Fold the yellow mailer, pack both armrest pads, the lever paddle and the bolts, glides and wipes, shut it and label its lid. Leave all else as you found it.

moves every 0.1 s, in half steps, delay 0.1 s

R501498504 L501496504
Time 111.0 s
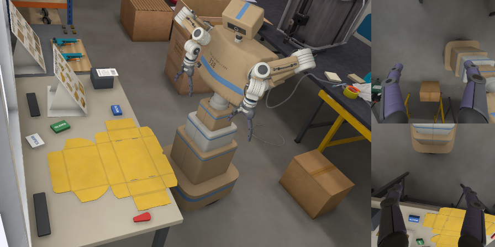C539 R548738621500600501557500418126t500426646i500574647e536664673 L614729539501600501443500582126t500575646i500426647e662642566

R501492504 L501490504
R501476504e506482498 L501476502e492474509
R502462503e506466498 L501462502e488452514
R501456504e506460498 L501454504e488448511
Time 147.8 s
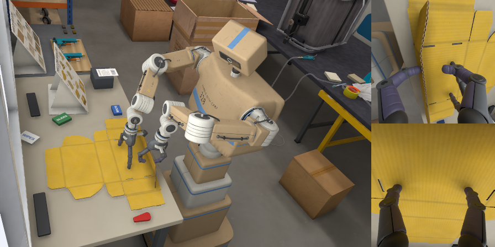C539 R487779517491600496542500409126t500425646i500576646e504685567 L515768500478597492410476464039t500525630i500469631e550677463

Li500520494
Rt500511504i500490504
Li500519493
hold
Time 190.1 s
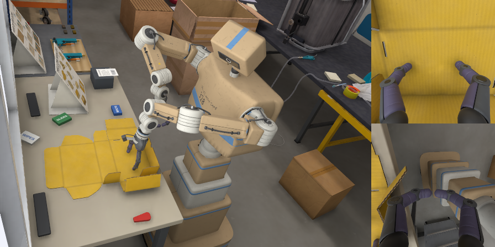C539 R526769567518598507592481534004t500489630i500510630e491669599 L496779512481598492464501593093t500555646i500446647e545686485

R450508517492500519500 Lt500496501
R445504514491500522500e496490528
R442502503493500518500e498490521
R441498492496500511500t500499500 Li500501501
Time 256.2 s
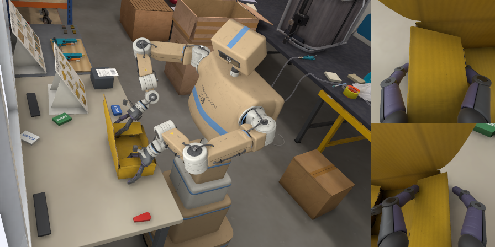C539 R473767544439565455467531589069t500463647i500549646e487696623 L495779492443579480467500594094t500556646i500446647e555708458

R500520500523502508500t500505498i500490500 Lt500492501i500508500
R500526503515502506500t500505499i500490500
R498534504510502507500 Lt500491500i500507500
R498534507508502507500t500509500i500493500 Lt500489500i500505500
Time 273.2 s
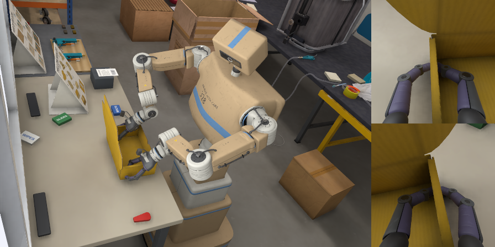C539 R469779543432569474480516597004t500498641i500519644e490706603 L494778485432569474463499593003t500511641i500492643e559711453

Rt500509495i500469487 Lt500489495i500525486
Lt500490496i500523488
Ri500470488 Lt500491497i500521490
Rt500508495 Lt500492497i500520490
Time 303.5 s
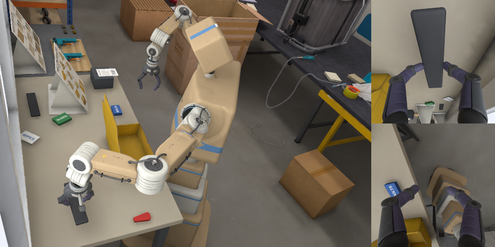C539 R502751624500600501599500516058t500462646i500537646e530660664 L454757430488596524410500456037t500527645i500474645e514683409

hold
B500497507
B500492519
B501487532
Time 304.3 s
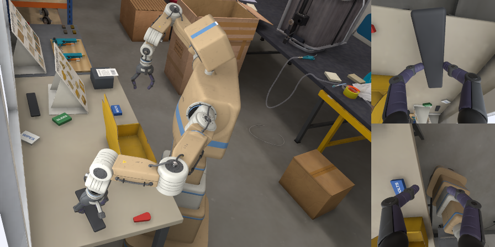C539 R492751622499600501596500529058t500462646i500537646e515660666 L471757424485596522417500444037t500527645i500474645e533683412

B503470574
B503470574
B502470574
B502473568
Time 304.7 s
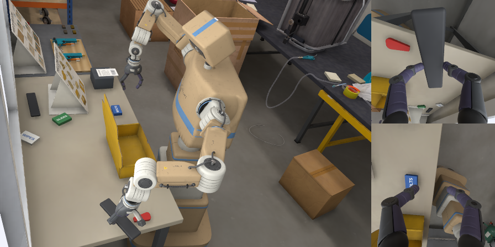C539 R477751616499600501587500549058t500462646i500537646e490660664 L499757418481596519431500427037t500527645i500474645e563683420

B502475562
B501479552
B501483541
B501488529
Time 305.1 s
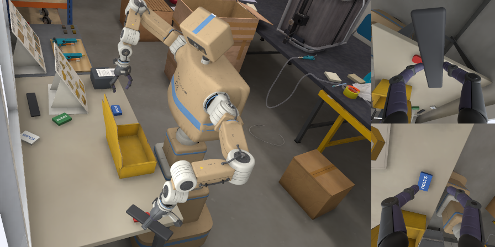C539 R466751610499600501577500563058t500462646i500537646e469660658 L522757419478596515445500417037t500527645i500474645e587683433

B500494515
hold
hold
hold
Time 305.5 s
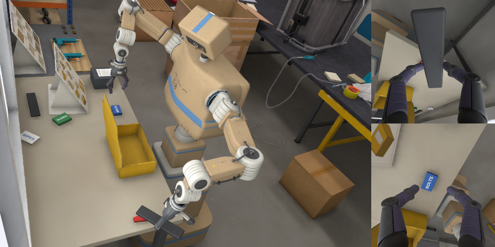C539 R462751606499600501572500569058t500462646i500537646e463660655 L532757420477596513451500413037t500527645i500474645e594683437

hold
hold
L488496544500508500500
L474496582500514500500
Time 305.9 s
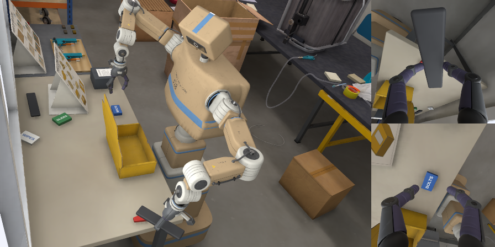C539 R462751606499600501572500569058t500462646i500537646e463660656 L532757420477596513451500413037t500527645i500474645e594683437

L470494597500516500500
L467494600500518500500
L467494600501518502500
L466492598501518502500
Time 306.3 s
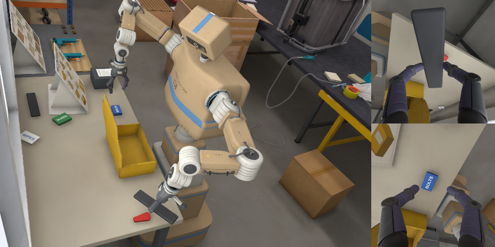C539 R462751607499600501572500569058t500462646i500537646e463660656 L526757439479597515441500419037t500527645i500474645e592683437

L466492595503518500500
L466492595503518500500e446484501
L466494595502518499500e437480502
L465494594500516500500
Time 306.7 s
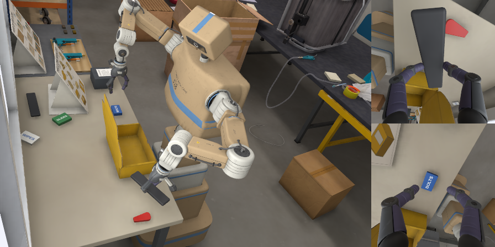C539 R462751606499600501573500569058t500462646i500537646e463660656 L519756460481596518431500428037t500527645i500474645e583681437

L465496594501516502500
L468496597501518502500
L470494593501518502500
L472494593502518499500
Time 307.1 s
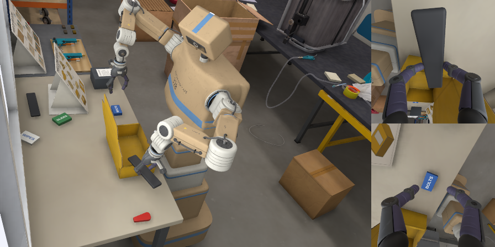C539 R462751607499600501572500569058t500462646i500537646e463660656 L511756480483597520422500437037t500527645i500474645e567678439

L471494594502518499500e413486538
L468494597501516502500e414486545
L468496594501516502500e419492548
L471498594501518502500
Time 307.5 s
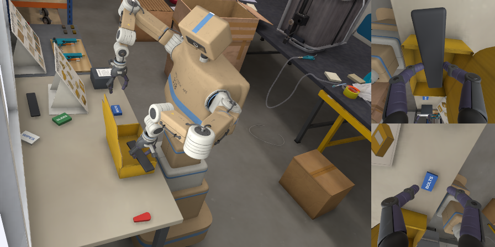C539 R462751607499600501572500569058t500462646i500537646e463660656 L504755501486597522414500448037t500527645i500474645e548676447

L473496588500516500500
L476492578500512500500
L486492551501508502500
L495494526501506502500
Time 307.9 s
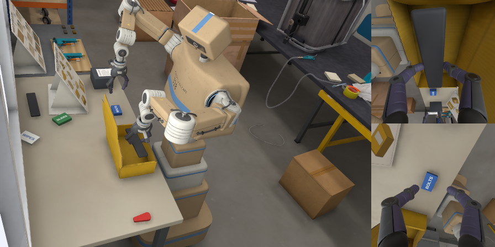C539 R462751607499600500572500569058t500462646i500537646e463660656 L498755520490597523409500459037t500527645i500474645e533675460

L500496510
L501496504
hold
hold
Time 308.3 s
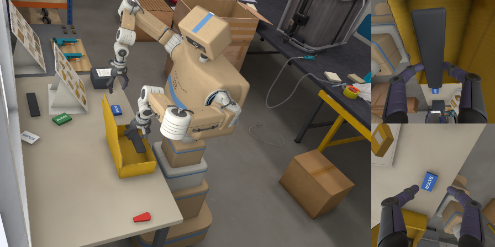C539 R462751607499600500572500569058t500462646i500537646e463660656 L497755524490597524408500461037t500527645i500474645e530674463

hold
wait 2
L505498496
L506498495
hold
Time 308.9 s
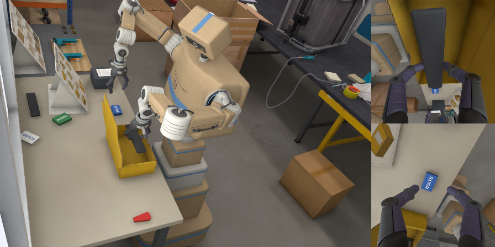C539 R462751607499600500573500569058t500462646i500537646e463660656 L497755524490596524408500461037t500527645i500474645e530674462

L502498499
hold
hold
L499524498
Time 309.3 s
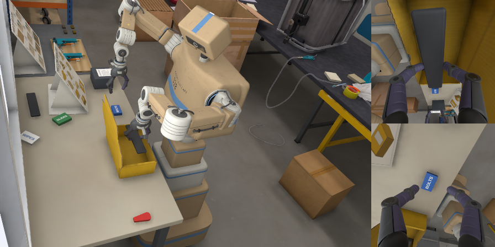C539 R462751607499600500573500569058t500462646i500537646e463660656 L497755524490596524408500461037t500527645i500474645e531675462

L493558498
L490574497
L491574494
L495568494e494540505
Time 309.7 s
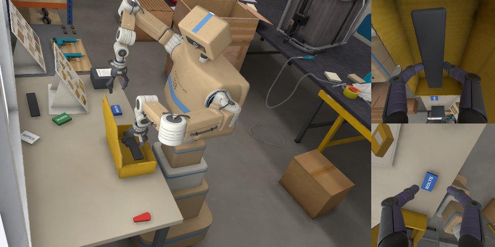C539 R462751607499600500573500569058t500462646i500537646e463660656 L495768523490597524408501461037t500527645i500474645e529682463

L499554496e498534501
L503534498e500526500
L504512499t500473490i500538482
Lt500488497i500519495
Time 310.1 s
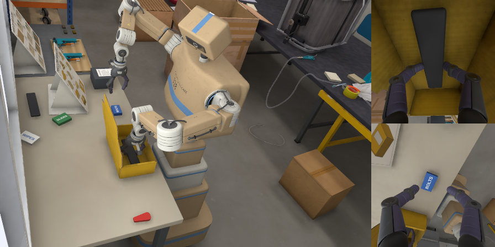C539 R462752607499600500572500569058t500462646i500537646e463660656 L494778523490596524408500461037t500527645i500474645e528690463

L503498500t500501500i500500501
Lt500502500i500498500
Lt500504500i500496500
Lt500506500i500493500
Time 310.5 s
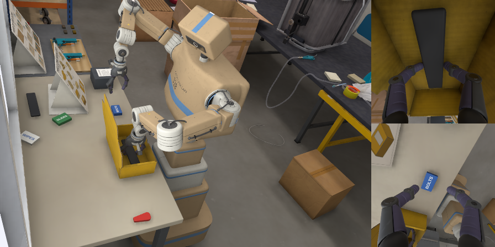C539 R462751607499600500572500569058t500462646i500537646e463660656 L494778523490596524408500461042t500530645i500471646e528690463

Lt500507501i500493501
Lt500504501
hold
hold
Li500498500
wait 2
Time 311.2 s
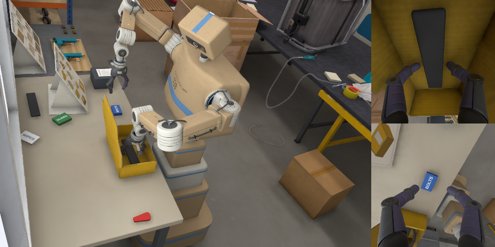C539 R462751607499600500572500569058t500462646i500537646e463660656 L494778523490596524408500461056t500536646i500464646e528690463

hold
L504454502
L509408506
L516396505
L522408496t500502500i500499500
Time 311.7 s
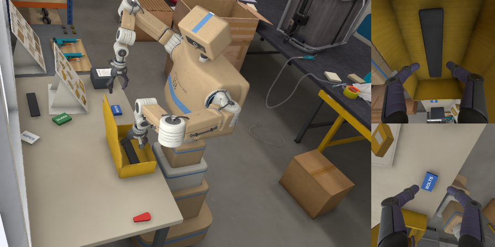C539 R462751607499600500572500569058t500462646i500537646e463660656 L495766523489596524408499461056t500536646i500464646e529684463

L532434466495500496500
L542466436488500494500e537462472
L548484417484502492500e543466468
L548492411484502492500e545466474
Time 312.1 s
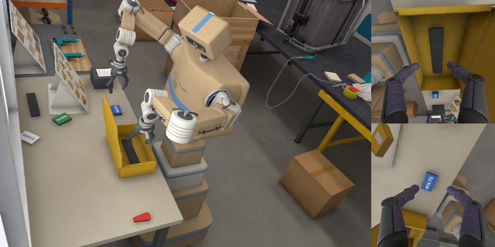C539 R462751607499600500572500569058t500462646i500537646e463660656 L502754513491598518408499461058t500538646i500463646e535673458

L549494408484500492500e550468473
L550496407483500490500e551466474
L551496404483500490500e552474476
L545494414484500492500e546480481
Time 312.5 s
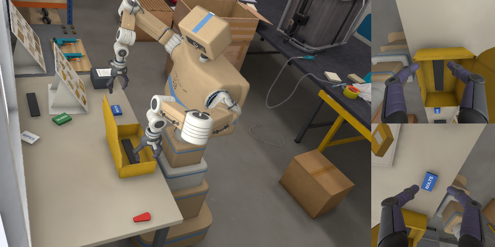C539 R462751607499600500572500569058t500462646i500537646e463660656 L513754492497600506408500461059t500538646i500463646e547666451

L529496448e526488491
L511496482
L502498499
hold
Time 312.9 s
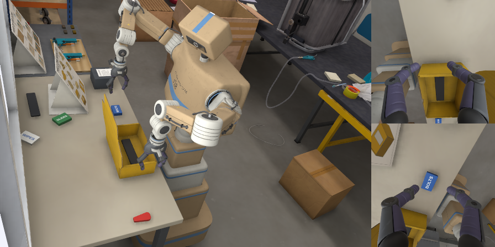C539 R462751607499600500573500569058t500462646i500537646e463660656 L518754483499600502408500461059t500538646i500463646e554663448

hold
hold
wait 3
R503494500 L500492503
R503484500e492508503 L498482504e493506498
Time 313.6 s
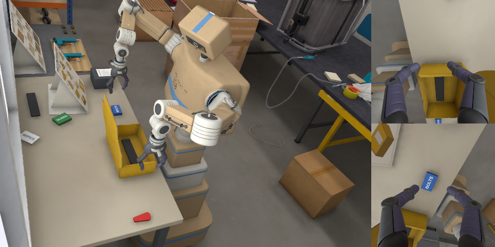C539 R462751607499600500572500569058t500462646i500537646e463660656 L518754483500600501408500461059t500538646i500463646e554663448

R501468502e489508506 L500468503e492506493
R501458502e491496504 L501458502e495494494
R503448500e494486502 L503448500e496486495
R503448500e494482499 L503450500e496482498
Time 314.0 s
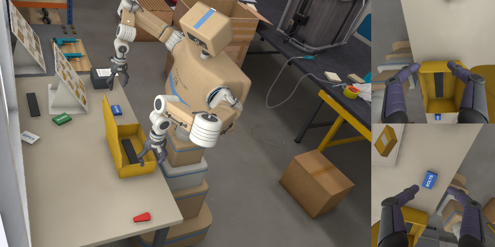C539 R462745607499600500572500569058t500462646i500537646e462660657 L517747483500600501408500461059t500538646i500463646e553663447

R503454500e496480498 L503456500e494476499
R503462500e495478496 L503460500e496472501
R501458502e498470497 L501456502e496464501
R501452502e500460497 L501452502e497458502
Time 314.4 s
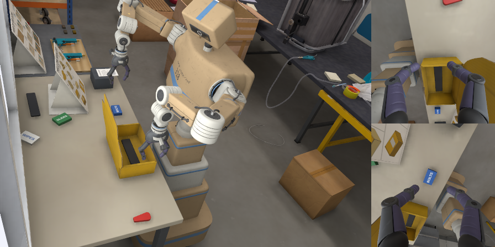C539 R462735607499600500573500569058t500462646i500537646e461655658 L517737483500600501408500461059t500538646i500463646e553657446

R503454500e500458497 L504454502e497458502
R503456500e500458497 L504456502e497458502
R503458500e500460497 L501460502e497460502
R503468500e498468497 L501468502e494466502
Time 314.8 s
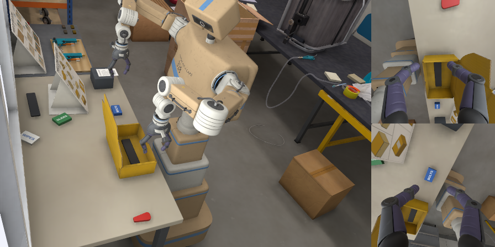C539 R462726607499600500573500569058t500462646i500537646e461646658 L517728483500600501408500461059t500538646i500463646e553648446

R503482500e498480497 L503480500e496478501
hold
hold
hold
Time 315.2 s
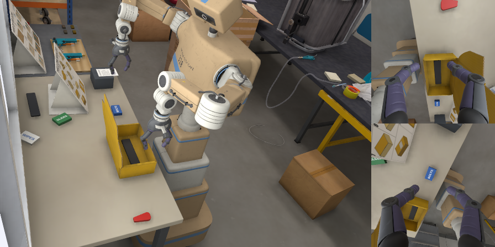C539 R462722607499600500572500569058t500462646i500537646e461641657 L517724483500600501408500461059t500538646i500463646e553643446

hold
hold
R499478528501514502500
R494460555504526502500
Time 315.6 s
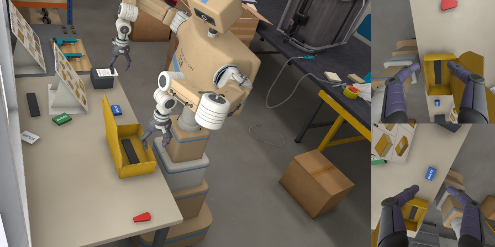C539 R462721607499600501573500568059t500462646i500537646e461641657 L517724483500600501408500461059t500538646i500463646e553643446

R492454566504530502500 L502496503
R489454566507532502500t500497500i500504500
R490456563507532502500
R491454562506532501500t500497500i500503500
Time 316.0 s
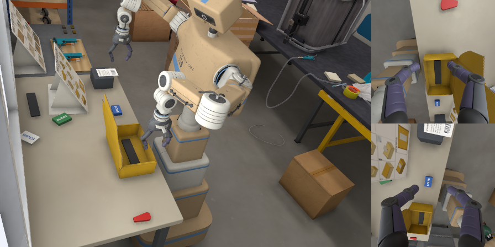C539 R460712621498600504587500549061t500461646i500539646e467634668 L517724483500600501408500461059t500538646i500463646e553643446

R492454563506530501500
R490456563507530502500
R488456564507532502500
R489460558507528502500
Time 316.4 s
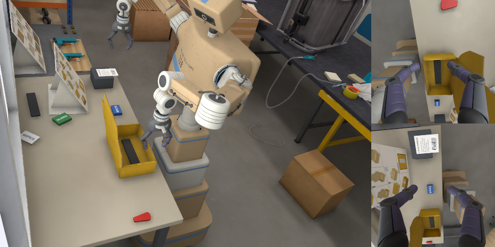C539 R457703635498600508596500527065t500459646i500541646e477625677 L517724483500600501408500461059t500538646i500463646e553643446

R494474535504518502500
hold
hold
hold
